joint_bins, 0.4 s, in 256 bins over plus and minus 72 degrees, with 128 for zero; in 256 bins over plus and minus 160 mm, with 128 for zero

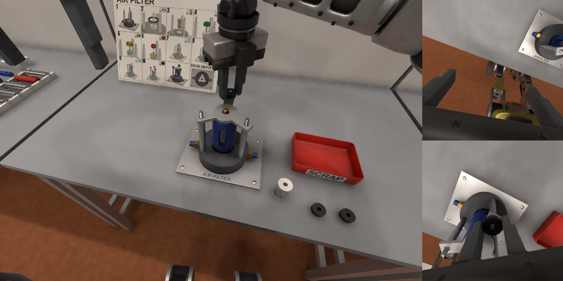R joints 97 12 -84 79 -85 98 -144, 470 -8 179, 0 0 -100, 52 -85 0, 29. L joints -15 134 43 113 -43 90 -134, 331 229 314, 0 0 -100, 0 -100 0, 110. Torso joints 402. Base. Head 5 50. Camera 117 7 420, 64 6 -77, 9 -100 0

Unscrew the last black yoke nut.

128 128 128 128 128 128 128 105 128 128 128 128 128 128 128 255 128 128 128 128 128 128
